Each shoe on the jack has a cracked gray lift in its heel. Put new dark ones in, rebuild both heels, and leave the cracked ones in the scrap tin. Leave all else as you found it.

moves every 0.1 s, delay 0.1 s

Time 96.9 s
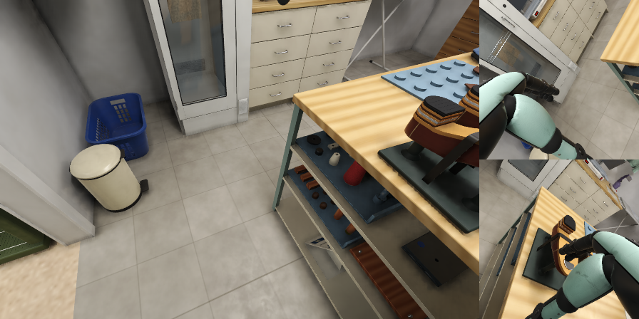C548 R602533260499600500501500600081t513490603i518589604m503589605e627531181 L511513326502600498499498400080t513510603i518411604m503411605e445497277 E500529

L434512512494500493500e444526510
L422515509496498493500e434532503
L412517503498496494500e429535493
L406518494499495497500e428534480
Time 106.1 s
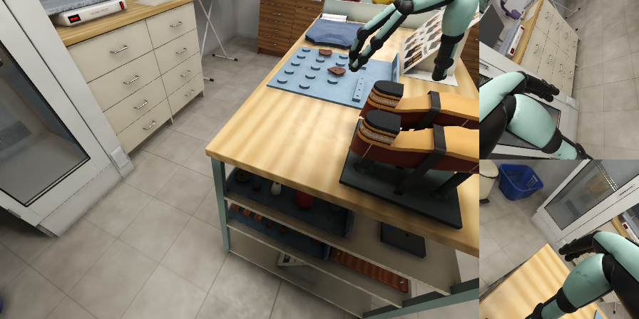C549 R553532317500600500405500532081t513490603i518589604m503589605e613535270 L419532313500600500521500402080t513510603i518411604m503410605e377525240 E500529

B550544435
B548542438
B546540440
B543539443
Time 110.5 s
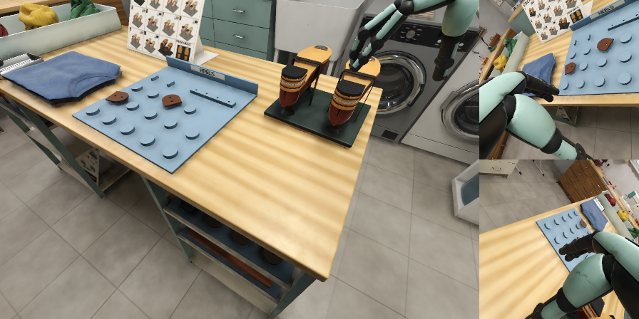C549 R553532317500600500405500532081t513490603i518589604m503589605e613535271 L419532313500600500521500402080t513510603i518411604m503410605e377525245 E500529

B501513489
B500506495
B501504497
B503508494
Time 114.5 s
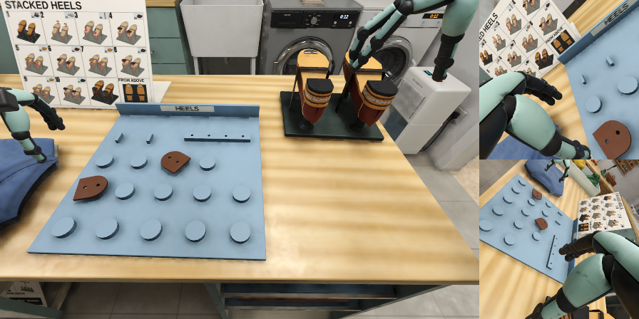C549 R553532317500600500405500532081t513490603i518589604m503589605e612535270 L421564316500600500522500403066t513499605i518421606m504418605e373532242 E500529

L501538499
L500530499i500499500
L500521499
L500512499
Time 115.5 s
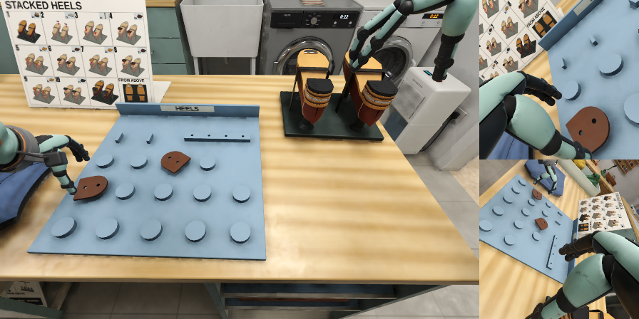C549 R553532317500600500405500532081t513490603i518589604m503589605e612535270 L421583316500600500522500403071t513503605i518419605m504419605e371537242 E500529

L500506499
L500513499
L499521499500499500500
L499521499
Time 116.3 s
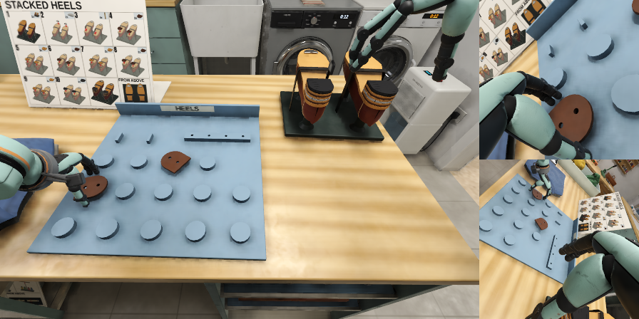C549 R553532317500600500405500532081t513490603i518589604m503589605e612535270 L421595316500600500523500403071t513503605i518419605m504419605e371541243 E500529

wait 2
Lt500498500i500503500m500503500
Lt500493500i500505500m500508500
Lt500490500i500505500m500505500
Li500505500m500505500
Lt500497500i500505500m500505500
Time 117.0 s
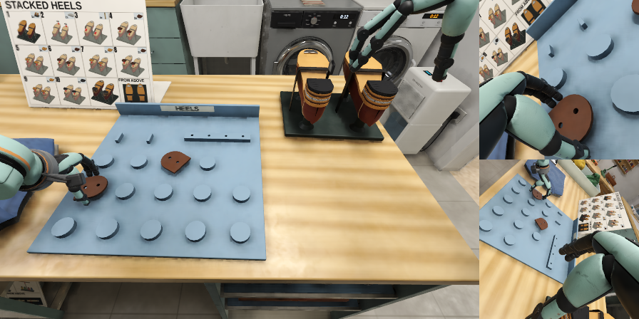C549 R553532317500600500405500532081t513490603i518589604m503589605e612535270 L421595316500600500523500403060t513497605i518423605m504424605e371541243 E500529

Lt500502500i500501500m500501500
Lt500499500i500501500
Lt500497500
Li500502500m500501500
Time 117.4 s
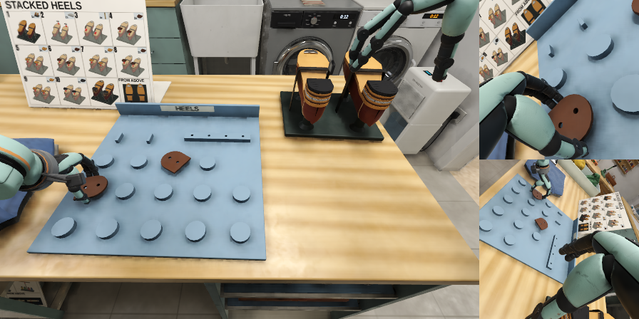C549 R553532317500600500405500532081t513490603i518589604m503589605e612535270 L421595316500600500523500403056t513495605i518426605m504426605e371541243 E500529

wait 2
L501494499
L501489499i500502500
L500484499500503500500
L500480499500506500500
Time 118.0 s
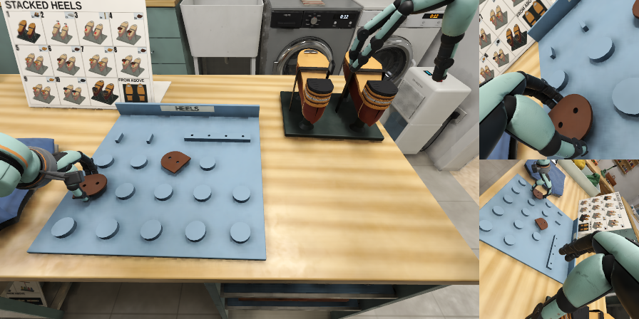C549 R553532317500600500405500532081t513490603i518589604m503589605e612535270 L421593316500600500523500403055t513494605i518426605m504426605e371541243 E500529

L500475499500510500500
L500470499500515500500
L500468499500518500500
L500467499501518500500
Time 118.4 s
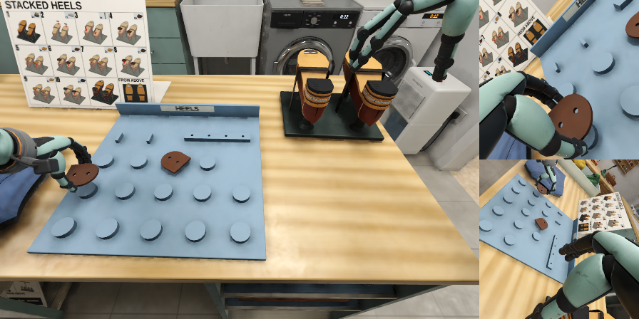C549 R553532317500600500405500532081t513490603i518589604m503589605e612535270 L421583316500600500507500400055t513494605i518427605m504426605e371535239 E500529

L500467499501518500500
L500467499500518500500
L500467499499518500500
R500499499 L500468499500519500500
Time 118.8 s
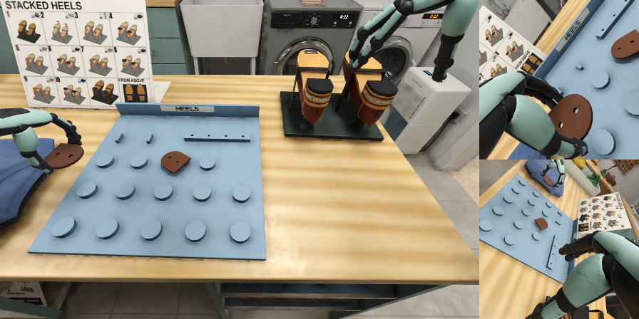C549 R553532317500600500405500532081t513490603i518589604m503589605e612535270 L421569316500600501480500402055t513494605i518427605m504426605e371529234 E500529

R496500501500499500500 L502470499500519500500
R491501504 L505472499500518500500
R482504509500497500500 L509477500500518500500
R473508513500496500500 L512480501500519500500
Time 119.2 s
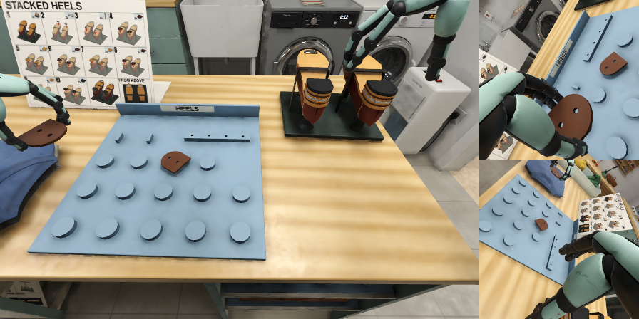C549 R551533318500600500405500531081t513490603i518589604m503589605e611535272 L422555316500600500453500412055t513494605i518427605m504426605e371529236 E500529

R465510517501495500500 L515483501500519500500
R461511520501494500500 L518486501500518500500
R459512521501493501500 L522490501500518500500
R458512521501493501500 L526493501500518500500
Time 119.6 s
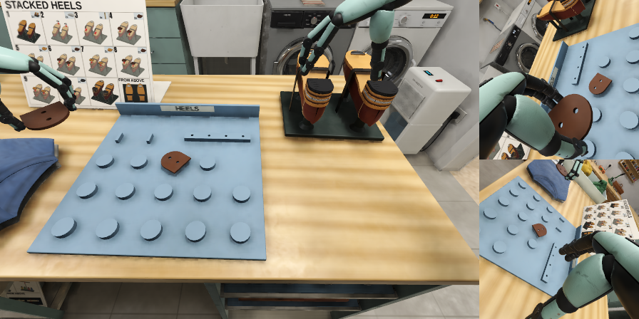C549 R536537326501600499403501524081t513490603i518589604m503589605e599537281 L429548317500600500429500429055t513494605i518427605m504426605e374534246 E500529

R458512522501493500500 L529495501500517500500
R459512521501493500500 L530497501500517500500
R463511518501495501500 L530499501500518500500
R470508514501496501500 L528499502500516499500
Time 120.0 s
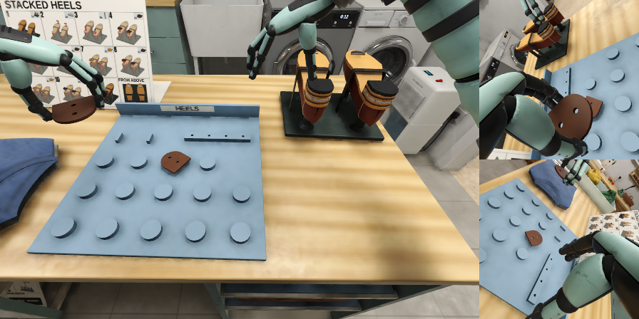C549 R518543336501600499401501512081t513490603i518589604m503589605e580539290 L441547318500600500413500451055t513494605i518427605m504426605e379537259 E500529

R480505510501497500500 L522498501500512499500
R489503505502498500500 L514498499500508500500
R496501501 L508498498
hold
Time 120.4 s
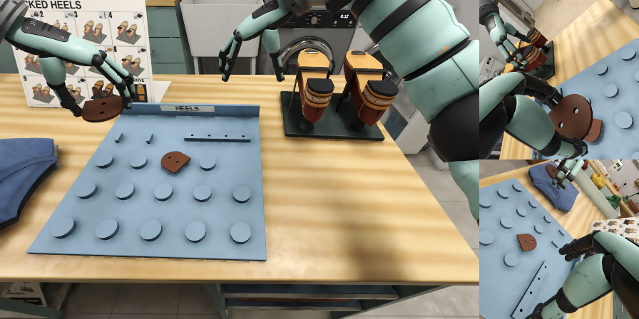C549 R508547342501600500400501507081t513490603i518589604m503589605e569538292 L450547318500600500405500469055t513494605i518427605m504426605e385539267 E500529

L501498499
hold
hold
B504494500
R501498498 B511482499
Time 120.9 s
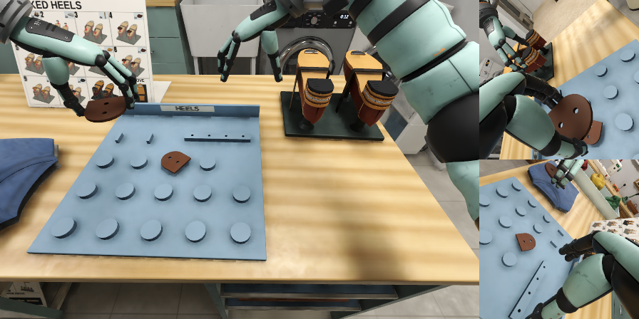C549 R507547342500600500400500507081t513490603i518589604m503589605e569538292 L451547319500600500405500470055t513494605i518427605m504426605e386539268 E500529

B518470499
R508501502499500501500 B523460499
R505500501 B527453498
B529450498
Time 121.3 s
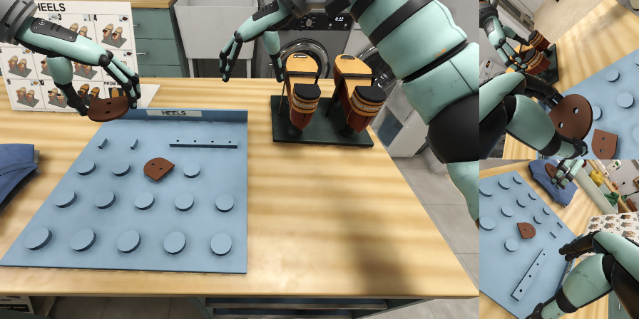C549 R508547343500600500400500507081t513490603i518589604m503589605e570539292 L452547319500600500405500470055t513494605i518427605m504426605e387539269 E500529

B528452498
B526456498
B522463499
B516473499
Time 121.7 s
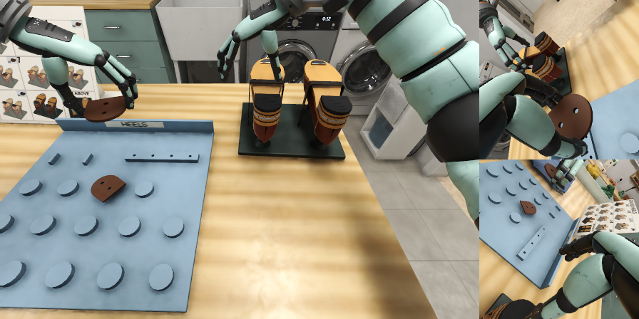C549 R507547342500600500400500507081t513490603i518589604m503589605e568538292 L451547318500600500405500470055t513494605i518427605m504426605e385539267 E500529

B509485499
hold
hold
hold
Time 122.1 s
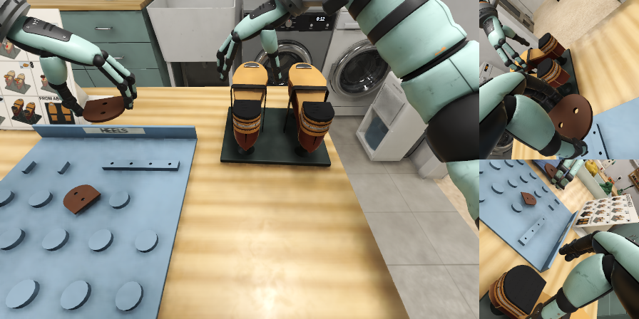C549 R507547341500600500400500507081t513490603i518589604m503589605e567538291 L450546318500600500405500470055t513494605i518427605m504426605e384539266 E500529

hold
hold
hold
hold
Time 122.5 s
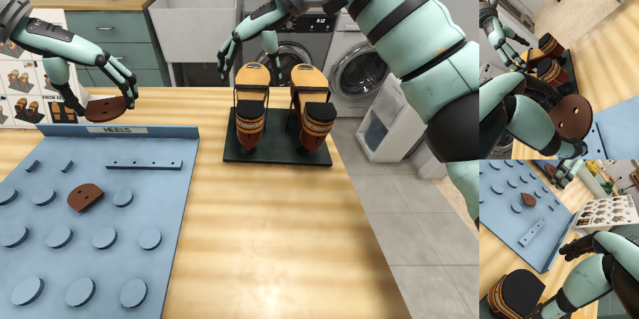C549 R507547342500600500400500507081t513490603i518589604m503589605e568538292 L451547319500600500405500470055t513494605i518427605m504426605e386539268 E500529

hold
R501502498t500505501i500495501m500495500
R501508498
R501516498i500495501m500495500
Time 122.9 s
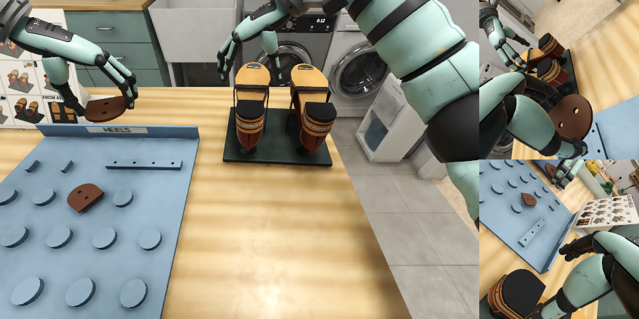C549 R507547342500600500400500507081t513490604i518588605m503589605e569539292 L451547319500600500405500470055t513494605i518427605m504426605e386539268 E500529

R501523498t500504500i500496500m500495500
R501525498t500505501m500499500
R501524498t500502500i500499500m500498500
R501517498t500503500i500499500m500499500
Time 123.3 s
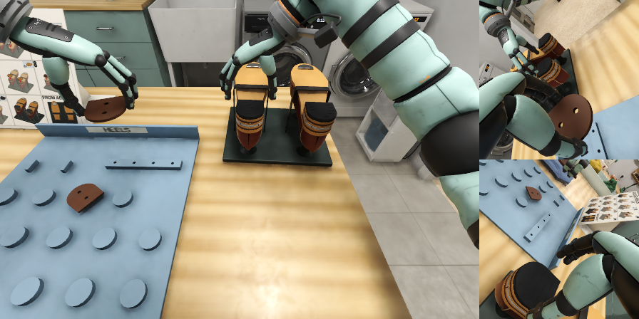C549 R507557342500600500400500507073t513497605i518581605m503583605e571546292 L451547319500600500405500470055t513494605i518427605m504426605e386539268 E500529

R501510499t500503500m500498500
Rt500499500i500499500
Rt500498500
R501499498i500501500
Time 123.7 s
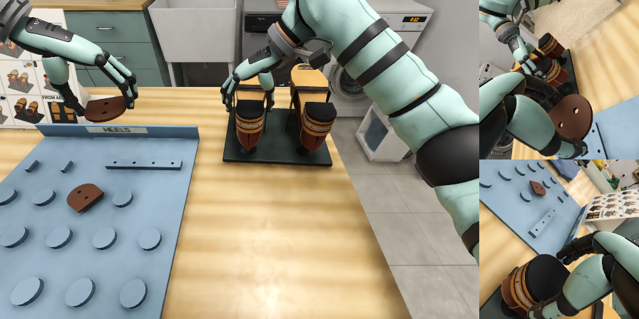C549 R507563342500600500400500507069t513500605i518580605m504581605e572550292 L451547318500600500405500470055t513494605i518427605m504426605e386539268 E500529

hold
Rt500502500i500498500m500497500
R501498499t500508500i500491500m500492500
Rt500511500i500489500m500488500
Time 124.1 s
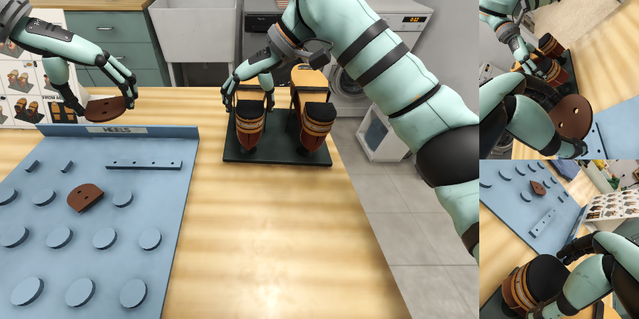C549 R507563342500600500400500507071t513498605i518581605m504581605e572550292 L451547319500600500405500470055t513494605i518427605m504426605e386539268 E500529

R501499499t500511500i500489500m500489500
Rt500501500i500496500m500495500
Rt500504500m500499500
Rt500515499i500491499m500496499
Rt501526497i500485499m500492499
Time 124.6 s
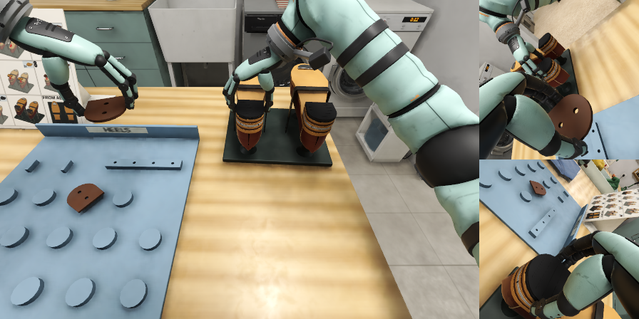C549 R507563342500600500400500507053t513505605i518571605m504571605e572550292 L451547319500600500405500470055t513494605i518427605m504426605e386539268 E500529

Rt502529496i500483498m500491498
R501497499t502529495i499481497m500489498
hold
R501496499
R501494498
R501494498
R501493498
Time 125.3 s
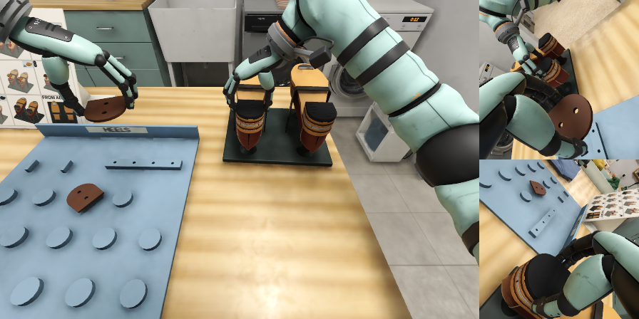C549 R507563342500600500400500507052t513506605i517571605m503571605e572550292 L451547318500600500405500470055t513494605i518427605m504426605e386539268 E500529

hold
R501497498
R501502499
R501503500
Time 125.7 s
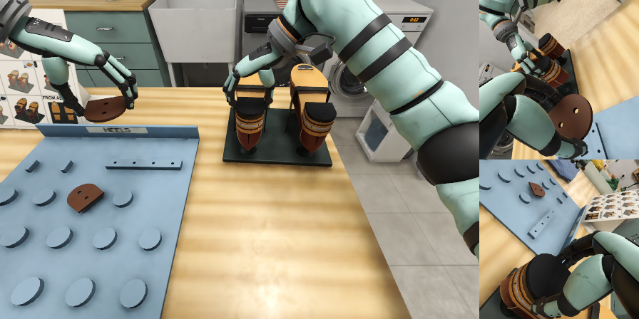C549 R507562342500600500400500507052t513506605i517571605m503571605e572549292 L451547318500600500405500470055t513494605i518427605m504426605e386539268 E500529

hold
hold
hold
hold
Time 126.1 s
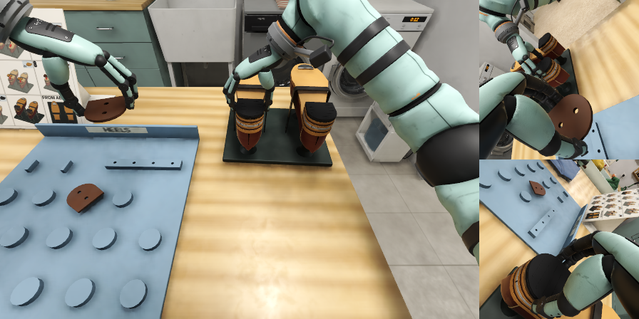C549 R507563342500600500400500507052t513506605i517571605m503571605e572550292 L451547318500600500405500470055t513494605i518427605m504426605e386539268 E500529

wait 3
Rt500515499i500490499m500495499
Rt499500500i500499500m500499500
Rt500499500i500501500m500501500
Rt500499500i500502500m500502500
R502499499t500499500i500502500m500503500
Rt500498500i500503500m500503500
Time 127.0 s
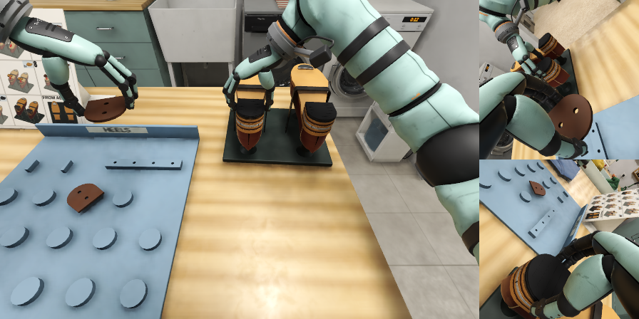C549 R507563342500600500400500507056t513504605i517572605m503572605e572550292 L451547319500600500405500470055t513494605i518427605m504426605e386539268 E500529

Rt500495500i500507500m500506500
Rt500496500i500506500
Ri500503500
hold
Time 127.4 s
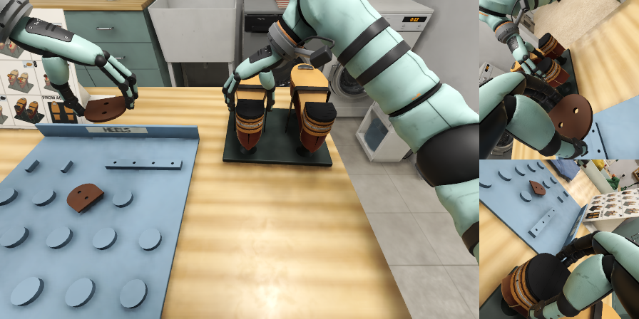C549 R508563342500600500400500507066t513500605i517579605m503577605e572550292 L451547319500600500405500470055t513494605i518427605m504426605e386539268 E500529

R501500498
R501502498t500501500
R501505499
R501508499
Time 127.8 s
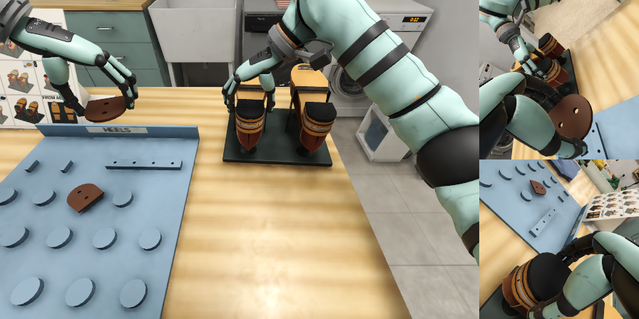C549 R508564342500600500400500507067t513499605i517579605m503579605e573550292 L451547319500600500405500470055t513494605i518427605m504426605e386539268 E500529

R501508498
R500506498
R500503499
R501501499
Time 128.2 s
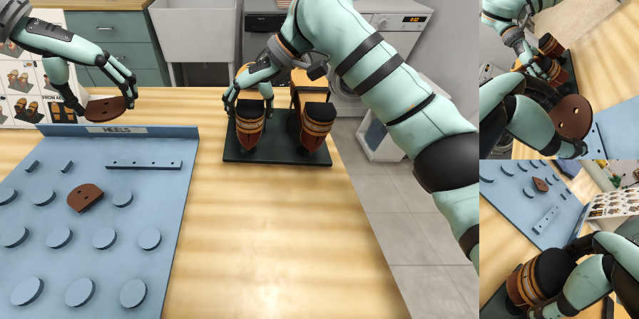C549 R507568342500600500400500507067t513500605i517579605m503579605e573553292 L451547318500600500405500470055t513494605i518427605m504426605e386539268 E500529

hold
hold
hold
Rt500505500i500495500m500495500 Lt500495500i500503501m500502500
R500498498501500501500
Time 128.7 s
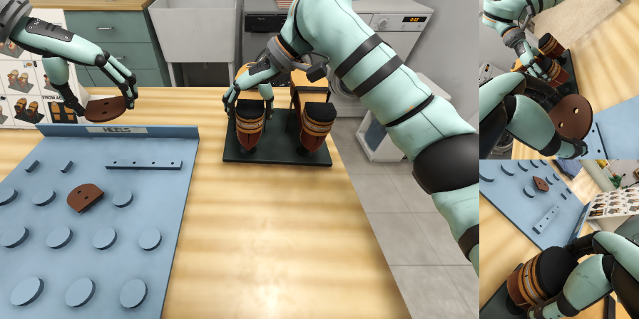C549 R507568342500600500400500507066t513500605i517579605m503579605e573553292 L451547319500600500405500470055t513494605i518427605m504426605e386539268 E500529

Ri500495500m500495500 Li500504500
R501498499t500504500i500496500m500496500
Ri500498500m500499500
Rt500506500i500497500m500499500 Li500503500
